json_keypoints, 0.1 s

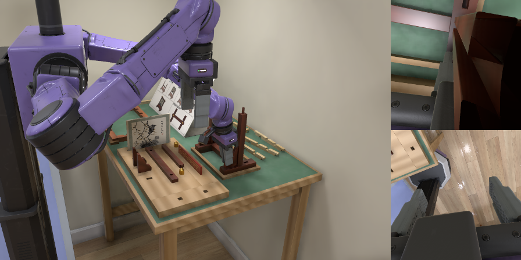R 349 -383 362, 0 0 -100, 0 -100 0, 94. L 573 -74 36, 20 4 -98, 19 -98 0, 11. Base. Camera 141 -1060 653, 27 86 -43, 96 -29 3
{"right": {"points": [349.0, -382.7, 482.5, 349.0, -325.7, 362.5, 349.2, -439.7, 362.4]}, "left": {"points": [548.2, -78.5, 153.4, 575.5, -89.3, 36.0, 569.5, -58.8, 35.9]}, "base": [0.0, 0.0, 0.000]}

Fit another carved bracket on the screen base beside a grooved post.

{"right": {"points": [349.0, -382.7, 482.5, 349.0, -325.6, 362.5, 349.2, -439.6, 362.4]}, "left": {"points": [547.7, -79.1, 149.1, 573.7, -84.6, 31.6, 569.8, -64.9, 31.6]}, "base": [0.2, 0.0, 0.000]}
